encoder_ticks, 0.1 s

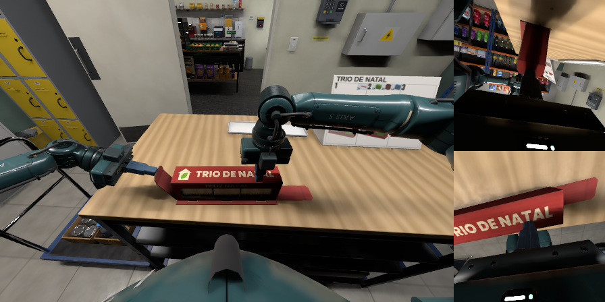R joints 97 33 -90 115 -84 91 -99, 383 -90 112, 1 0 -100, 1 -100 0, 0. L joints 63 77 -78 104 -25 60 -92, 401 214 115, 1 -94 -34, 100 1 0, 0. Torso joints 409. Base. Head 0 41. Camera 112 -1 445, 75 0 -66, 0 -100 0
3147,2428,1019,3354,1093,3079,923,0,2769,2926,1165,3231,1763,2734,996,0,409,0,0,2048,2048,2518

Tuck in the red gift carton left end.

3140,2426,1015,3354,1088,3071,922,0,2771,2927,1165,3233,1756,2733,1000,0,408,0,0,2048,2047,2518
